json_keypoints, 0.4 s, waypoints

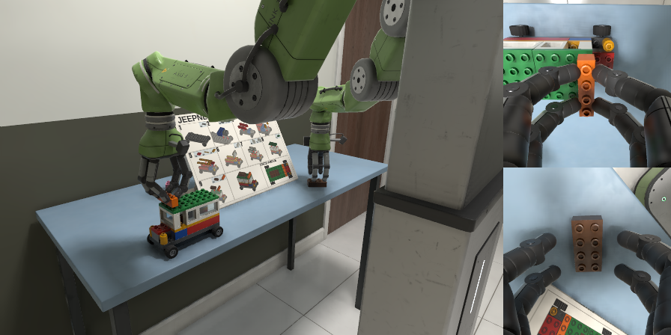R 374 -382 43, 0 -1 -100, -71 70 0, 55, tips 18 -36 147, 18 36 146, -18 35 147, -18 -36 147. L 377 196 135, 1 -1 -100, 1 100 0, 9, tips 18 11 146, 18 -14 145, -18 -13 146, -18 12 146. Base. Camera -232 518 413, 69 -66 -31, -69 -72 0
{"right": {"points": [374.9, -381.3, 163.2, 401.1, -408.7, 43.3, 347.5, -355.7, 43.2], "thumb": [18.0, -35.7, 146.7], "index": [18.4, 35.7, 146.5], "middle": [-18.4, 35.5, 146.6], "ring": [-18.4, -35.7, 146.7]}, "left": {"points": [375.6, 196.1, 255.2, 377.1, 210.0, 135.1, 376.7, 181.0, 135.3], "thumb": [18.2, 11.2, 145.6], "index": [18.4, -13.8, 145.2], "middle": [-18.4, -12.8, 145.8], "ring": [-18.4, 12.4, 145.8]}, "base": [0.0, 0.0, 0.000]}

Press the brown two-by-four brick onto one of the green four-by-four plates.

{"right": {"points": [376.2, -380.3, 145.9, 402.5, -407.7, 26.0, 348.9, -354.7, 25.8], "thumb": [18.0, -36.0, 146.7], "index": [18.4, 35.1, 146.6], "middle": [-18.4, 36.0, 146.7], "ring": [-18.4, -35.1, 146.8]}, "left": {"points": [375.0, 192.9, 251.2, 376.3, 203.8, 131.3, 376.0, 183.8, 131.1], "thumb": [18.2, -9.7, 133.7], "index": [18.4, 18.0, 126.5], "middle": [-18.4, 18.9, 127.8], "ring": [-18.4, -17.6, 128.8]}, "base": [0.0, 0.1, 0.000]}
